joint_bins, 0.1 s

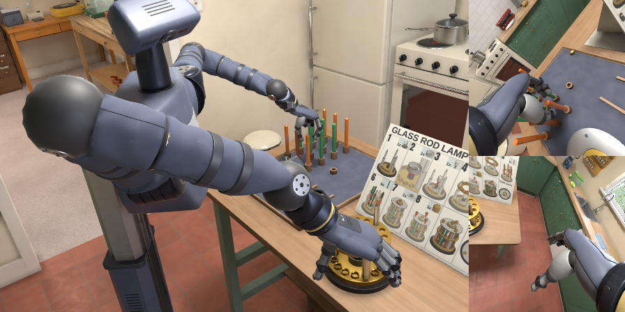R joints 7 135 -21 133 89 -23 47, 414 -372 340, 0 0 -100, 100 0 0, 96, tips 15 -12 123, 21 106 124, 4 106 125, -13 107 122, -28 104 102. L joints 92 96 -117 114 -133 41 -126, 435 485 151, 0 0 -100, -97 -25 0, 34, tips 15 -22 124, 24 -71 125, 6 -72 126, -10 -40 66, -21 -39 59. Torso joints 776. Base. Camera 287 -917 892, -8 87 -49, 99 3 -11

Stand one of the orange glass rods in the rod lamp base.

128 128 128 128 128 128 128 255 128 128 128 128 128 128 128 128 128 128 128 128 128 128 128 128 128 129 128 129 128 127 90 128 128 128 128 128 128 128 128 128 128 128 128 128 128 128 128 128 128 128
